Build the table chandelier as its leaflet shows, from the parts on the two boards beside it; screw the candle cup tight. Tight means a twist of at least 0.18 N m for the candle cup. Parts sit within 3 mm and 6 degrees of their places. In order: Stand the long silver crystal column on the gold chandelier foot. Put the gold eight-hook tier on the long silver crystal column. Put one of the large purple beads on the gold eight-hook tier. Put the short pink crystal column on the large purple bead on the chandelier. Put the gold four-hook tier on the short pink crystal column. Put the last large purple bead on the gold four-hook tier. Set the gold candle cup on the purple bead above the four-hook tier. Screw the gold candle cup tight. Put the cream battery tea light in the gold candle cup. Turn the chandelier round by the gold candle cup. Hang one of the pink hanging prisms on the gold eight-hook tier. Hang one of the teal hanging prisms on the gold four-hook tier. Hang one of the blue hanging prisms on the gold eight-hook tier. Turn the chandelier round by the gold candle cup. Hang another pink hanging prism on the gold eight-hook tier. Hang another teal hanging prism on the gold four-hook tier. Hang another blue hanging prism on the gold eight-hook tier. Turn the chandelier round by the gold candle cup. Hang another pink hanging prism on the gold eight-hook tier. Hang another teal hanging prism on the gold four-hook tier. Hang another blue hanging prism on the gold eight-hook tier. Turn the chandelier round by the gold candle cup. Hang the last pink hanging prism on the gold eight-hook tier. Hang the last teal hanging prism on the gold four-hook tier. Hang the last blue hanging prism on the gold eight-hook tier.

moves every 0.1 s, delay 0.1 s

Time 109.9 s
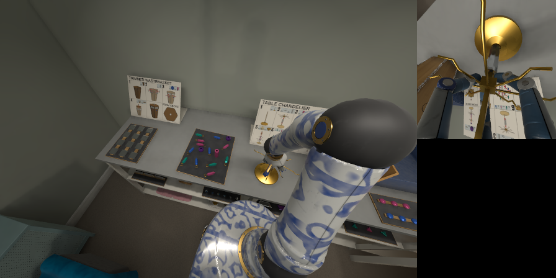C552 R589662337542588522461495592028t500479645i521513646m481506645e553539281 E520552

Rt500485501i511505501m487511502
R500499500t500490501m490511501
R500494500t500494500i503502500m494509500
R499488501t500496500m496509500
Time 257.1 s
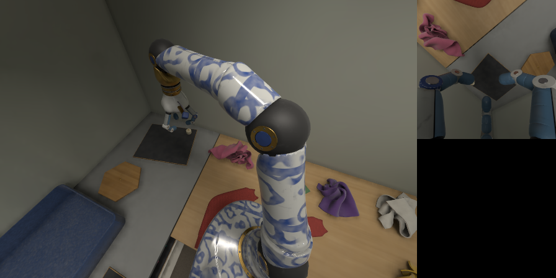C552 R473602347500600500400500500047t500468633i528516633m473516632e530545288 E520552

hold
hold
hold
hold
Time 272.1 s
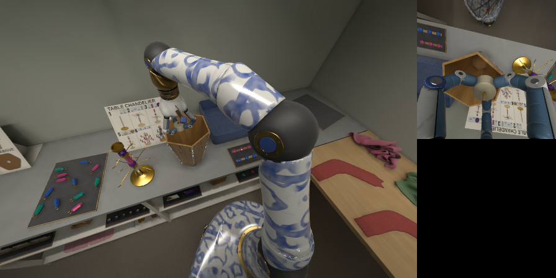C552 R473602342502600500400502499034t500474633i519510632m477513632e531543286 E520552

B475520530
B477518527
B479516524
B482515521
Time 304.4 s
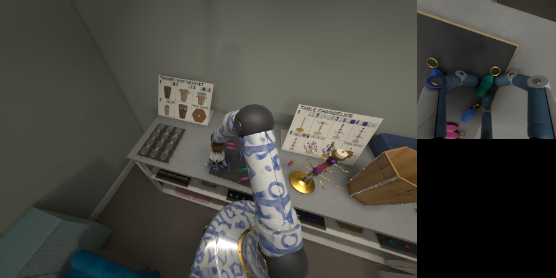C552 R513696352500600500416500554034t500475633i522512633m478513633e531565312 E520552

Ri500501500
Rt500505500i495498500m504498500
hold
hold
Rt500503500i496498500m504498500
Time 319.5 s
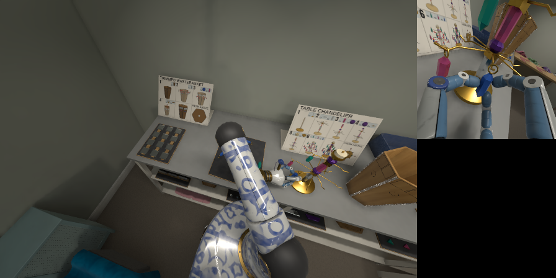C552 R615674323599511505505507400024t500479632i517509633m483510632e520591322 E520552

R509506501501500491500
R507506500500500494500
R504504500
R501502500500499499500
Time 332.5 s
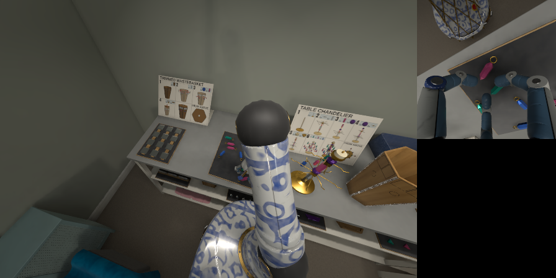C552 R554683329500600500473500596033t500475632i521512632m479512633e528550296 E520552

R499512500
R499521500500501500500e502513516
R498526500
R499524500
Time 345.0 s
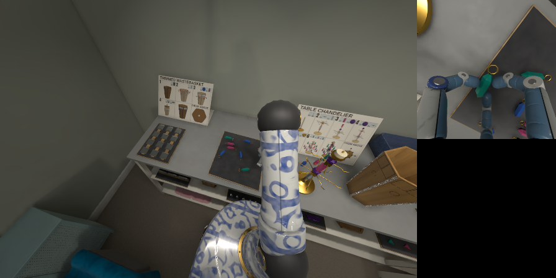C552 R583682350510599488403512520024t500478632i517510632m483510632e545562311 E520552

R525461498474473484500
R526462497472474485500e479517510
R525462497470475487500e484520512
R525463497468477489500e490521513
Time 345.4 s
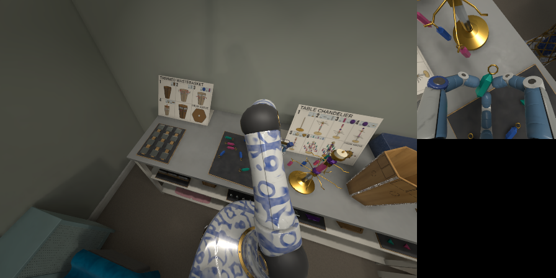C552 R594665348539584462409530473024t500478632i516509632m483510632e535566313 E520552

R525464496466479491500e494522513
R526466495465480491500
R526470493467482492500
R525480489472487494500
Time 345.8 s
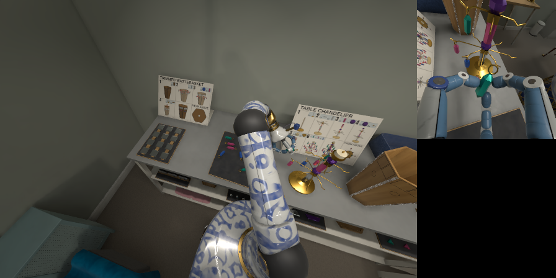C552 R606649345563554444427518434024t500478632i516509632m482510632e533574318 E520552

R524492486479491495500
R517498489487495497500
R508500494494498498500
R502501497498499499500
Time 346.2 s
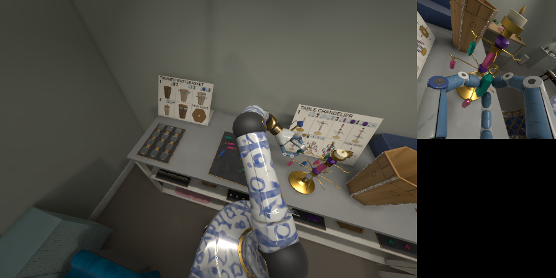C552 R615645341572535440436502424024t500478632i516509632m482510632e533579321 E520552

hold
R500500500
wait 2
R502500499499500498500
R504501497498501496500
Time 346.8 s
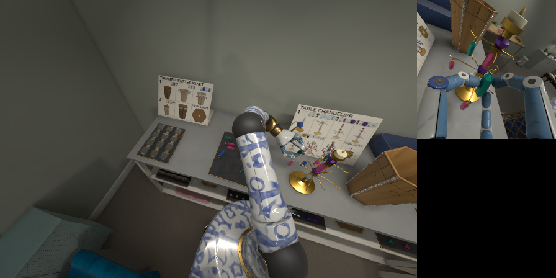C552 R615645340573534440436502423024t500478632i516509632m482510632e532579321 E520552

R507503493497503492500
R509504491496503489500
R510504491494502488500
R509505491492501489500e496528509
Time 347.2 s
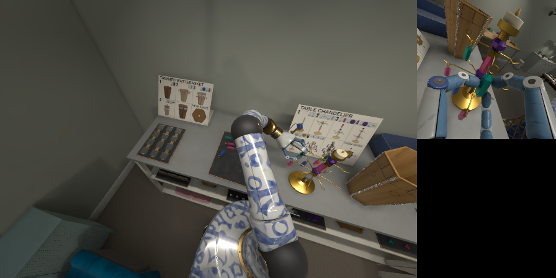C552 R618646338574523437434506425024t500478632i516509632m482510632e532585323 E520552

R509506492491500490500e497528508
R508505493492500491500e499526507
R507506494494500493500e499522505
R505506495496500496500
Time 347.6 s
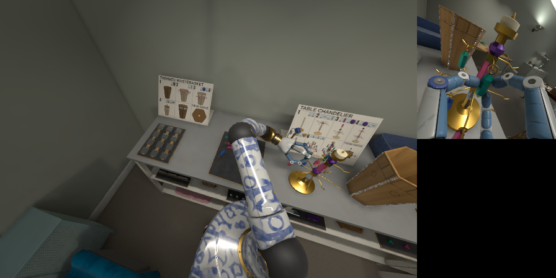C552 R622648334575504435434507425024t500478632i516509632m482510632e531597327 E520552

R502504497498500498500
R501503499
hold
hold
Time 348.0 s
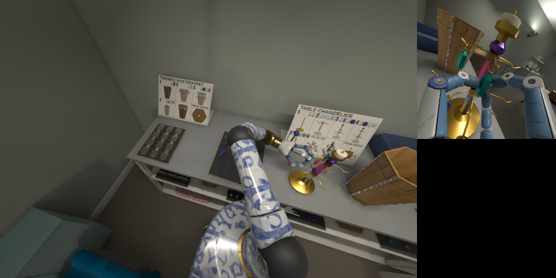C552 R623650333576498434435507425024t500478632i517509632m483510632e531601328 E520552

hold
hold
hold
R500500499497499499500
R499499499495499498500
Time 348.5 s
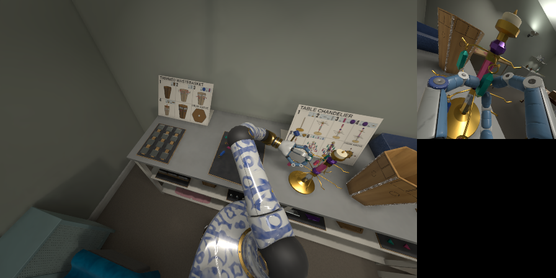C552 R623650333576498435435507424024t500478632i517509632m483509632e531601328 E520552

R499499500496499498500
R500500500
hold
hold
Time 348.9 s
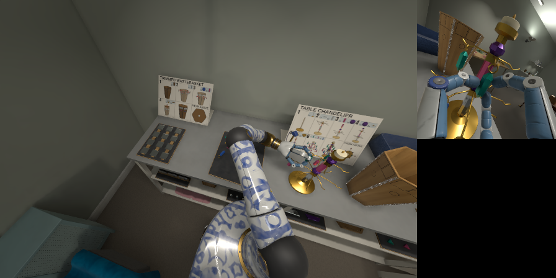C552 R623649333576493436436505423024t500478632i517509632m483509632e530603328 E520552

hold
Rm500499500
Rt500499500i499500500m501500500
Ri501501500m499501500
Rt500498500i502501500m498501500
Rt500498500i503501500m497501500
Rt500497500i503502500m497501500
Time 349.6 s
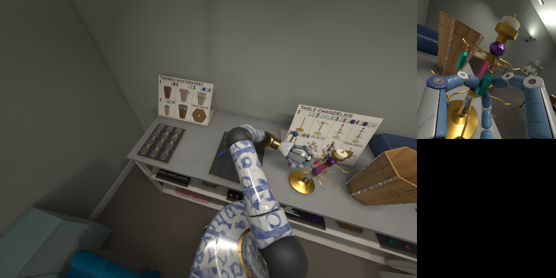C552 R623649333576494436436505423026t500477632i517510632m482510632e530603328 E520552

Rt500493500i508504500m493504500
Rt500494500i507504500
Rt500496500m495503501
R500500500501500500500
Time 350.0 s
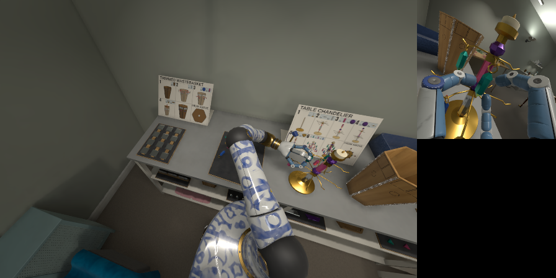C552 R623649333576494436436505423040t500471632i524513632m476513632e530603328 E520552

hold
hold
R497500503
R491500507
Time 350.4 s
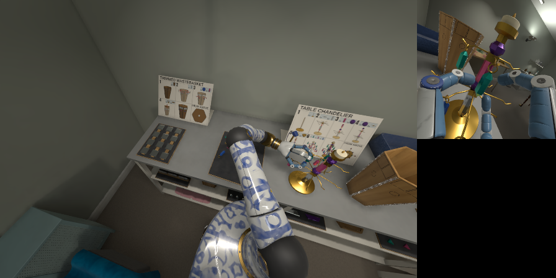C552 R623650333576494436436505423044t500470632i526515632m474514633e530603328 E520552

R481497516
R470495523503501500500i499500500m501500500
R459502524516503501500i498499499m503499499
R451510522529505502500e486483492
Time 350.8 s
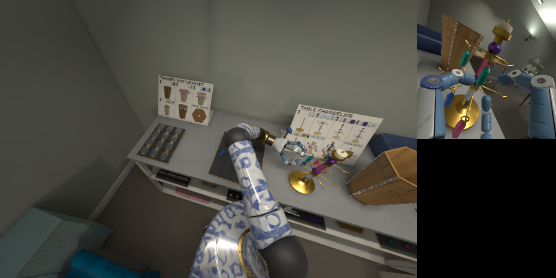C552 R615649339576495435436507424044t500470632i526515632m474514633e528603327 E520552

R447515520536506503500t500502500i499500500m501500500e483480491
R446518520538507504500t500500499i498499500m502499500e483477489
R446519519538509505500t500502500i499500501m500500501
R447518519537512505500t500502499i498499499m502499499
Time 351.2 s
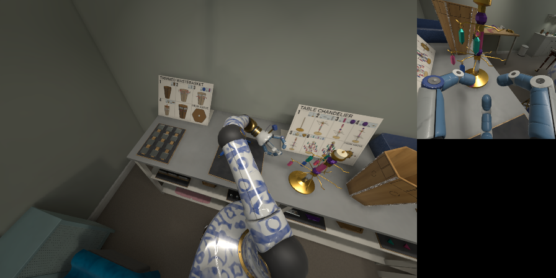C552 R593656348571531436429538440040t500471632i524514632m477514632e522595324 E520552

R447518519536515506500t500503500i500500501m500500501
R447519519535518508500i498499499m502498499e489478486
R447519518533519509500i500499501m500500501
R448519518532521510500t500501500i498499499m502499499
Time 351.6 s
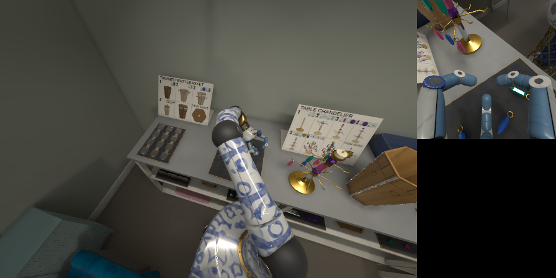C552 R569665356554567450417553481037t500473632i523514632m478513632e516586318 E520552

R448519518530523512500t500501501i500500501m500500501
R448519518529524513500t500501500i498499499m502499499
R448520518527526515500i500500501m499500500e494484487
R450519516524526516500m501500500e495486488
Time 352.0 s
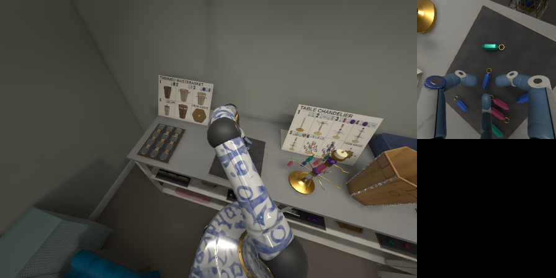C552 R545674365529591472412537531035t500474632i522513632m479512633e513577313 E520552

R458516514520522514500m499500501e497487490
R467512511516517511500e498489492
R479508507511511508500t500500501e499492495
R489504503506506505500
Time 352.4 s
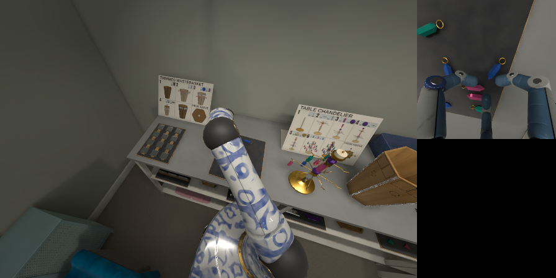C552 R526681371505600495424507564035t500475632i522513633m478512633e511573309 E520552

R496501502
hold
R500500500501500500500
hold
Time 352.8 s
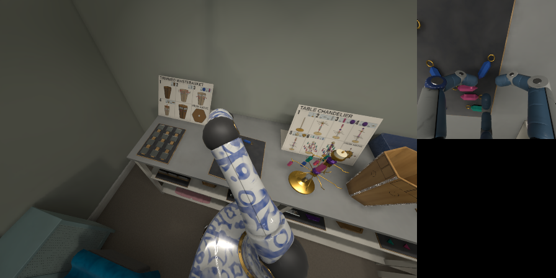C552 R523683373500600500427500569035t500475633i522513633m478512633e511572308 E520552

hold
hold
R501506499
R501513498
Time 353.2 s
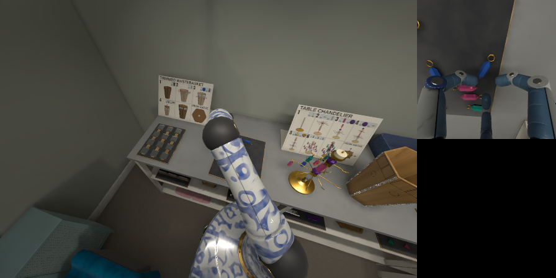C552 R523683372500600501427500569035t500475633i522513633m478512633e511572308 E520552

R501521497
R501526496499499501500
R501523497
R500517498
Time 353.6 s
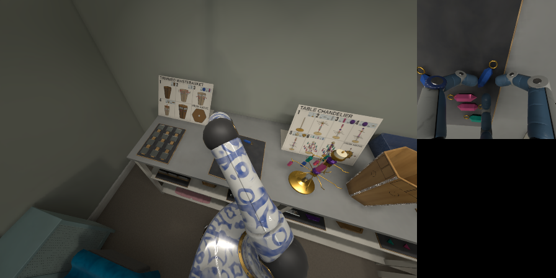C552 R523691371500600500427500568035t500475633i522513633m478512633e511576311 E520552

R500510500
R500506500
hold
Rm500501500
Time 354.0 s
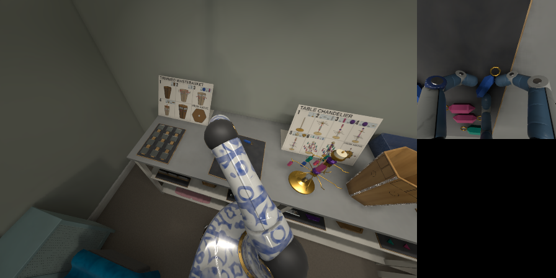C552 R523697371500600500427500568035t500475633i522513633m478512633e511579313 E520552

Rt500503500i497499500m503499500
Rt500505500i496497500m505498500
hold
Rt500504500i496497500m504498500
Rt500498500i496498500m502499500
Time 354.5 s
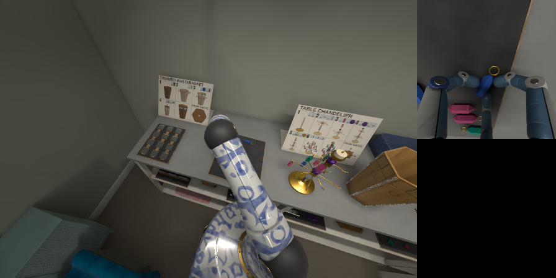C552 R523697371500600500427500568027t500479633i519511632m482511632e511579313 E520552

Rt500499499i499500499
Rt500501499i497498498m503497498
Rt500503499
R500496499
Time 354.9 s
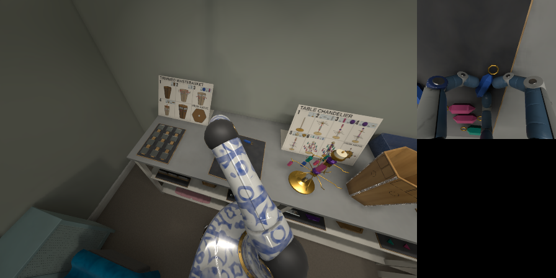C552 R523697371500600500427500568024t500478632i516510631m483510632e511579313 E520552

R501490499500499499500
R506480496499495497500t500501500i500500501m501499500
R512474491498488494500e495484486
R523477483497478489500e491484484
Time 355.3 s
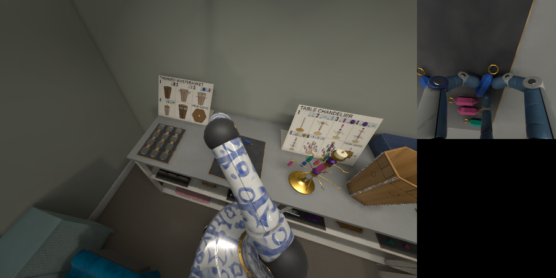C552 R525691370503600499423503564024t500478632i516509632m484510632e511576311 E520552

R532484476495470484500t500502499i500499499e489486483
R537488472493465482500e488488482
R538489471492464481500
R538489471490465481500
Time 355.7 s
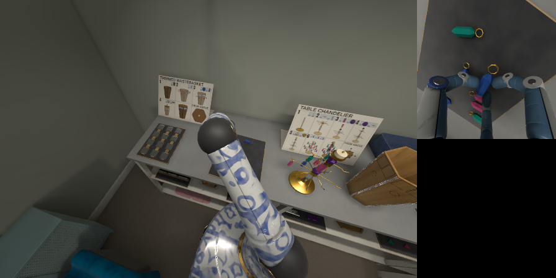C552 R540684359525597499406525522024t500478632i516509631m484510632e508569304 E520552

R537490472488466480500
R538490472485467480500
R538490472483469480500
R538490471481470479500e476511488
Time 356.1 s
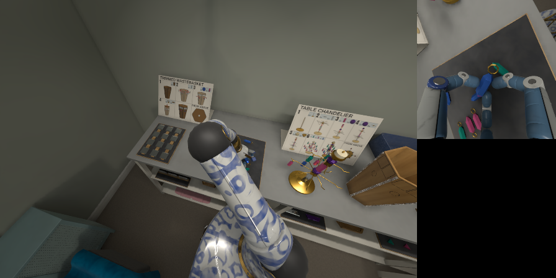C552 R557679347551586501418549469024t500479632i516509631m484510632e503565297 E520552

R537491471479471479500e473517489
R538491471477473479500e474521491
R539491472475475479500i500499500m500498500e474526494
R540490472473476479500e474532496
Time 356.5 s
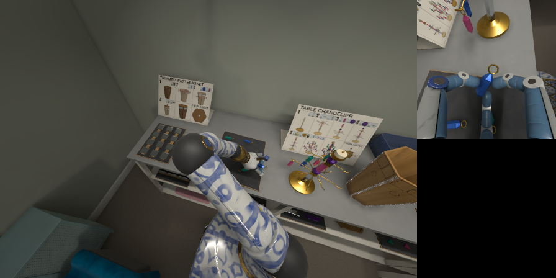C552 R575675335573568503457550425024t500479632i516509631m484510632e494571292 E520552

R540491473473478479500e473541497
R544494476473480479500e474554502
R547497481474483481500e478566507
R544500488479487485500e487565510
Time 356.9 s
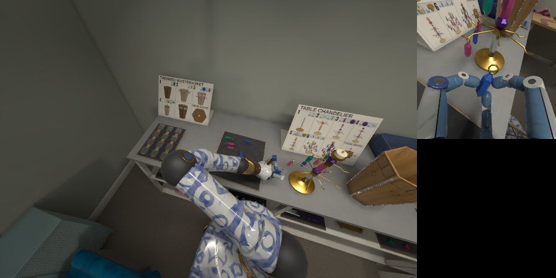C552 R594671325589546507496521402024t500479632i516509631m483510633e483587292 E520552

R536501494486491489500e495557509
R523502497492495493500e499539506
R512501499496498497500e500520503
hold
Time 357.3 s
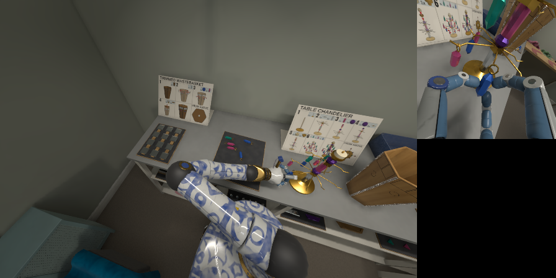C552 R607671322593534509509502400024t500479632i516509631m483510633e480610296 E520552

hold
R500500500
hold
hold
R502501500501500498500
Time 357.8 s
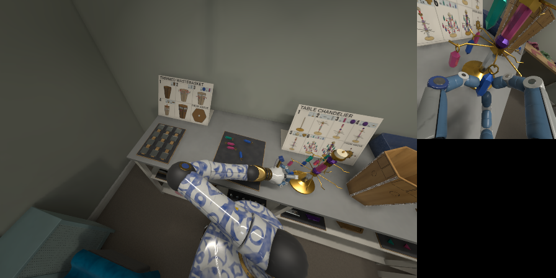C552 R608671322593534509509502400024t500479632i516509631m483510633e480611296 E520552

R505502500502500496500
R509504499504500493500
R512505499505501490500
R513505499504501488500
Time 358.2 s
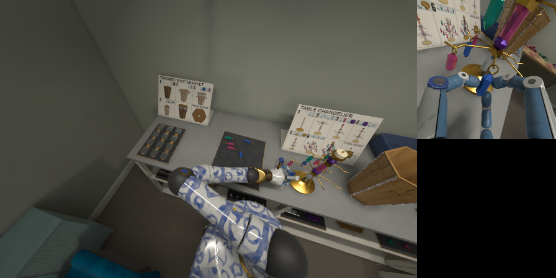C552 R611672322596526510509505401024t500479632i516509631m483510633e480620295 E520552

R512506500502500488500
R511506501500499488500
R511506500500500488500
R509506500500500491500
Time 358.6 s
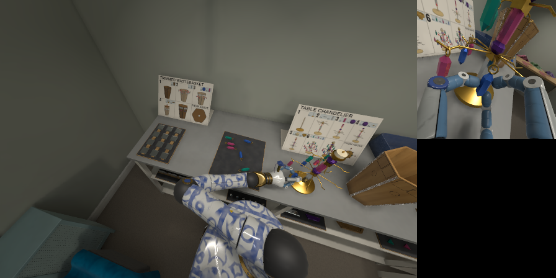C552 R616674322599508510510506401024t500479632i516509631m483510633e481638293 E520552

R507506500500500494500
R504505500
hold
hold
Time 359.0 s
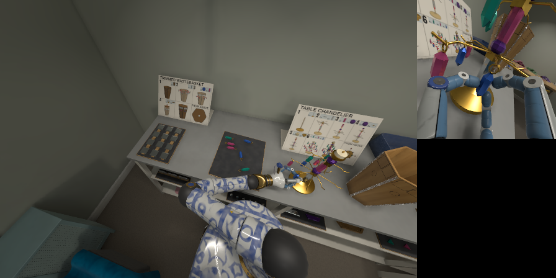C552 R618676322600500510510506401024t500479632i516509632m483509633e484647292 E520552

hold
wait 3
R501501500
R502502500500501501500
hold
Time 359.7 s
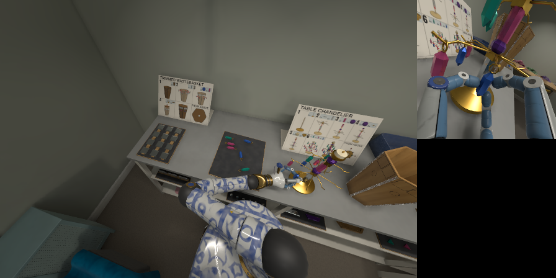C552 R619676322599500510510506401024t500479632i516509632m484509632e484647292 E520552

hold
hold
hold
hold
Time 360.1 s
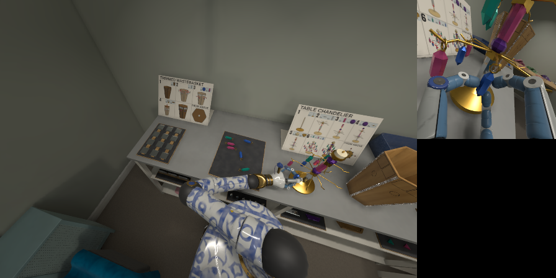C552 R619677322600501509509506401024t500479632i517509632m484509632e485646293 E520552

R500500499500501500500t500501500
Rt500499500i499500500m501500500
Ri501501500m499501500
Rt500498500i502501500m498501500
Rt500498500i503501500m497501500
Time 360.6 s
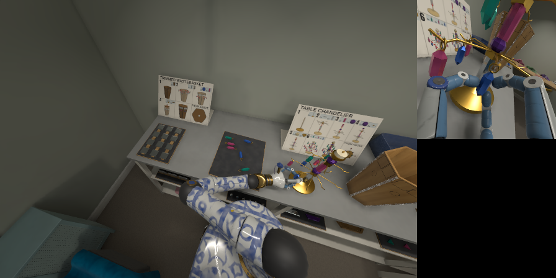C552 R619677322600501508508506401024t500478633i516510632m484510633e485646293 E520552

Rt500497500i503502500m497501500
Rt500493500i507504500m492505500
Ri507504501
Rt500496500
